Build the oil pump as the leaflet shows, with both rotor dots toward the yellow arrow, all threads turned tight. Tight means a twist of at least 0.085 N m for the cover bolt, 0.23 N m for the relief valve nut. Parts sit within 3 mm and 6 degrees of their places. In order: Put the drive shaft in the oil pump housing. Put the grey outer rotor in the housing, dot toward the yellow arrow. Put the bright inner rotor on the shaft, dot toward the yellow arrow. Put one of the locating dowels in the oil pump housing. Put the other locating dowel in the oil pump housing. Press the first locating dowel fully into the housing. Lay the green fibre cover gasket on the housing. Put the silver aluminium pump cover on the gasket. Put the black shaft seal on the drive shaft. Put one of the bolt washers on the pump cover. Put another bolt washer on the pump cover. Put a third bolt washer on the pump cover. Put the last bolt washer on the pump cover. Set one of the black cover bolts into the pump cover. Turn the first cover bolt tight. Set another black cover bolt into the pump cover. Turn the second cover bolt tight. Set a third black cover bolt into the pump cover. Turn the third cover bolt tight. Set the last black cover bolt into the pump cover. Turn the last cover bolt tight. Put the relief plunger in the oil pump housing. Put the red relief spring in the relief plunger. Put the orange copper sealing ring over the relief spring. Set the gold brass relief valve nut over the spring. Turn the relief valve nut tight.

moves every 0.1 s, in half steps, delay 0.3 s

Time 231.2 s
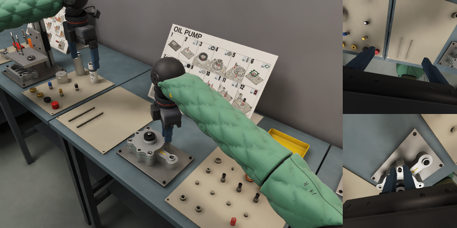C538 R500637399501600500540500408016e567601294 L428606458499600499576500435110e308585446

R500496500500436500500
R501498498500436500500
R501498498500436500500
R499498498500436500500
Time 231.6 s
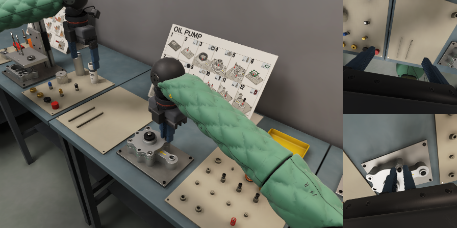C538 R500637399500600501577500437016e567601294 L428606458499600499576500435110e308585446

R499496498500436500500
R499496496501436498500
R501496496501434498500
R501498498500434500500
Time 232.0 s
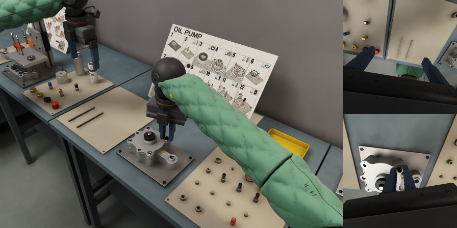C538 R500637400500600501597500478016e567601295 L428606458499600499576500435110e308585446

R501498498500436500500
R501498498500436500500
R501496498500436500500
R501496498500436500500
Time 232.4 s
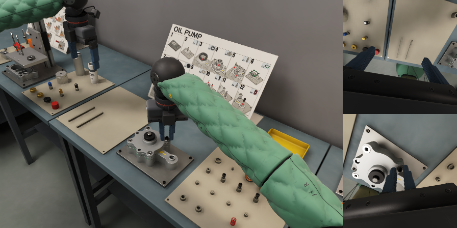C538 R500637400500600501597499524016e567601295 L428606458499600499576500435110e308585446

R501498498500434500500
R501498498500436500500
R499498498500436500500
R499496498500434500500
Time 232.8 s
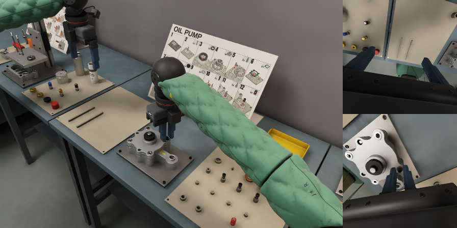C538 R500637401500600501576499565016e567601295 L428606458499600499576500435110e308585446

R499496496500448500500
hold
R501498496500494500500
R501498498
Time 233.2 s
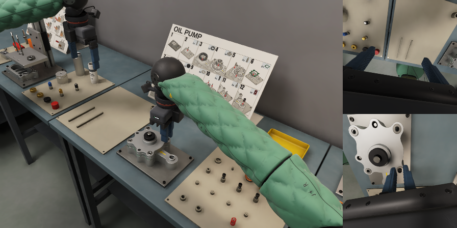C538 R499637401500600501539499592016e567601295 L428606458499600499576500435110e308585446

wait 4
R501496498502500501497
R501498498502500501497
hold
hold
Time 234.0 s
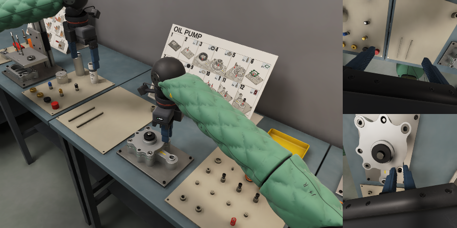C538 R499637401500600501534500594016e567602295 L428606458499600499576500435110e308585446

R499496498500500500497
hold
R499496498500500500497
hold
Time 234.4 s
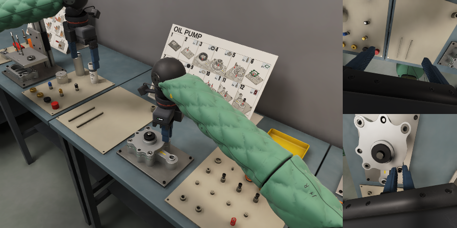C538 R499637401500600501534499594010e567602294 L428606458499600499576500435110e308585446

hold
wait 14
R501498496500518500500
R501498496500550500500
R501498498500574500500
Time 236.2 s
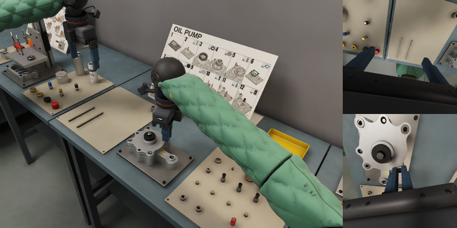C538 R499637401500600501534499594009e567602295 L428606458499600499576500435110e308585446

R501498498500582500500
R501498498500584500500
R501498498500584500500
R501496498502584501500
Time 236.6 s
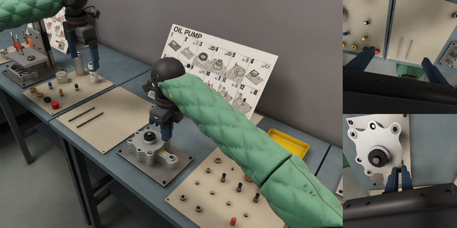C538 R499637401500600501566499575009e567602295 L428606458499600499576500435110e308585446

R501496498502584501500
R501496498500582500500
R501496496500584500500
R501496498502584501500
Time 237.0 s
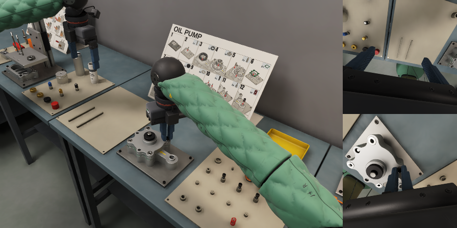C538 R500637400500600501597499525009e567603295 L428606458499600499576500435110e308585446

R501496498502582501500
R501496498499582502500
R501496496499584502500
R501496496500586500500
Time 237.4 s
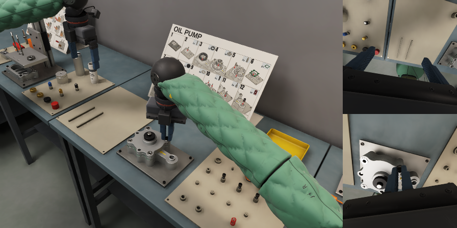C538 R500637400501600501594500467009e567603295 L428606458499600499576500435110e308585446

R501496496500584500500
R499496498500582500500
R499496498500584500500
R499496498500584500500
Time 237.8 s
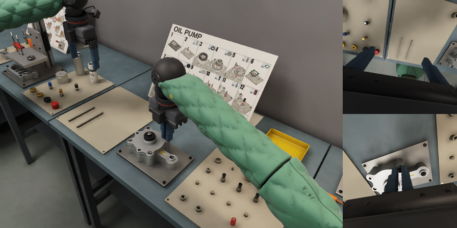C538 R500637399501600501559500419009e567604295 L428607458499600499576500435110e308585446

R499496496502584501500
R499496496502584501500
R499496496500566500500
R499496498500534500500
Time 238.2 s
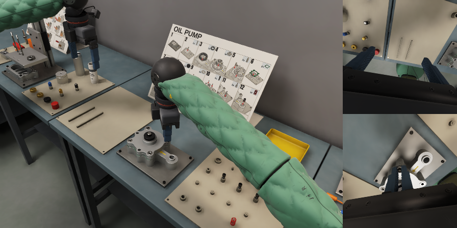C538 R500637399501600500503500400009e567605295 L428606458499600499576500435110e308585446

hold
R499496498499500502500
hold
hold
